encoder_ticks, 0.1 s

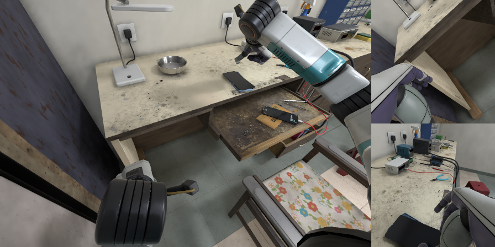R joints 50 64 -26 104 29 -105 114, 554 -507 1017, 49 -3 -87, -7 -100 -1, 39, tips 15 8 116, 15 87 117, 6 36 86, -9 31 77, -18 32 68. L joints 6 -3 -50 142 -32 -115 29, 312 -16 860, 0 0 -100, -100 0 0, 93, tips 15 10 122, 21 -103 119, 4 -105 123, -13 -106 119, -28 -101 98. Torso joints 355. Camera 130 -36 1264, 63 -31 -72, -44 -90 0
2613,2775,1748,3230,2374,853,3342,39,15,8,116,15,87,117,6,36,86,-9,31,77,-18,32,68,2118,2018,1474,3664,1688,735,2377,93,15,10,122,21,-103,119,4,-105,123,-13,-106,119,-28,-101,98,355

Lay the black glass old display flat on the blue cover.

2619,2781,1755,3242,2383,837,3338,39,15,8,116,15,87,117,7,37,86,-9,31,77,-18,32,70,2118,2018,1474,3664,1688,735,2377,93,15,10,122,21,-103,119,4,-105,123,-13,-106,119,-28,-101,98,355
